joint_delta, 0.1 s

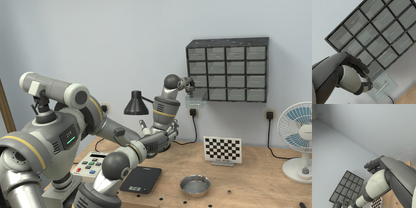R joints 50 35 -21 116 -88 46 -94, 485 -38 618, -25 96 16, 96 26 -10, 81, tips 13 -10 103, 18 89 104, 3 89 105, -11 90 102, -24 88 86. L joints 42 19 34 112 -46 -90 12, 406 612 459, 6 48 -87, -10 -87 -48, 18, tips 13 -24 104, 20 -55 106, 5 -55 105, -8 -33 55, -18 -33 50. Torso joints 420. Camera 831 -867 1055, -36 85 -39, 93 34 -11

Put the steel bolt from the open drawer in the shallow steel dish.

R500500500500500500500500 L563522515430491441490501t500501500r500500499l500500500
